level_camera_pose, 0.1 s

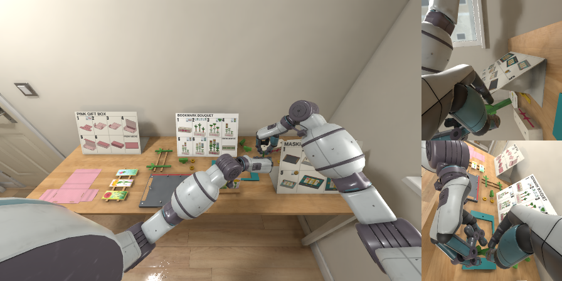R 272 513 495, 10 99 -7, -91 13 39, 0, tips 21 49 153, 24 71 154, 9 56 79. L 263 552 475, 39 46 80, -92 18 35, 14, tips 21 -35 153, 23 -85 155, 9 -53 85. Base. Head 19 42. Camera 751, 0 66 75, 100 0 0
R568628374510599493409513539000t500500500i500500500m500500500 L566638369539546580408518535014t500500500i500500500m500500500 B500500500 E500500

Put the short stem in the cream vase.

Rt502513496i502487495 L566638369539546580408518535018t500504500i500499500m500499502
